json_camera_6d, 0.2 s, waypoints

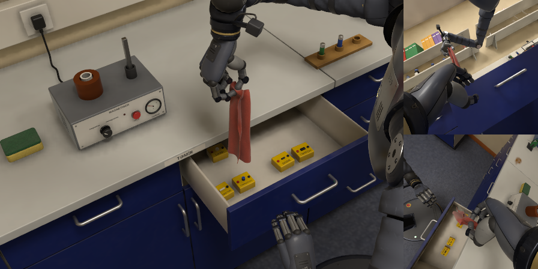R 77 -89 1096, 49 54 68, -74 67 0, 0, tips 17 39 106, 19 55 107, 6 45 63, -10 43 56, -22 42 51. L 209 212 1180, -15 -38 91, 13 91 40, 32, tips 15 -23 124, 21 -70 125, 4 -70 125, -12 -70 122, -27 -72 109. Camera 1093, -7 -72 -69
{"right": {"position": [0.077, -0.089, 1.096], "rotation": [0.456, 0.507, -0.732, -0.742, 0.671, 0.002], "gripper": 0.000, "thumb": [0.017, 0.039, 0.106], "index": [0.019, 0.055, 0.107], "middle": [0.006, 0.045, 0.063], "ring": [-0.010, 0.043, 0.056], "little": [-0.022, 0.042, 0.051]}, "left": {"position": [0.209, 0.212, 1.180], "rotation": [0.980, -0.176, 0.089, 0.127, 0.908, 0.399], "gripper": 0.032, "thumb": [0.015, -0.023, 0.124], "index": [0.021, -0.070, 0.125], "middle": [0.004, -0.070, 0.125], "ring": [-0.012, -0.070, 0.122], "little": [-0.027, -0.072, 0.109]}}

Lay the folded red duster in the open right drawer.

{"right": {"position": [0.080, -0.068, 1.113], "rotation": [0.447, 0.504, -0.739, -0.742, 0.670, 0.009], "gripper": 0.000, "thumb": [0.018, 0.044, 0.103], "index": [0.020, 0.051, 0.104], "middle": [0.006, 0.044, 0.063], "ring": [-0.010, 0.043, 0.056], "little": [-0.021, 0.041, 0.052]}, "left": {"position": [0.209, 0.212, 1.180], "rotation": [0.980, -0.176, 0.089, 0.127, 0.908, 0.399], "gripper": 0.031, "thumb": [0.015, -0.023, 0.124], "index": [0.021, -0.070, 0.125], "middle": [0.004, -0.070, 0.125], "ring": [-0.012, -0.070, 0.122], "little": [-0.027, -0.072, 0.109]}}
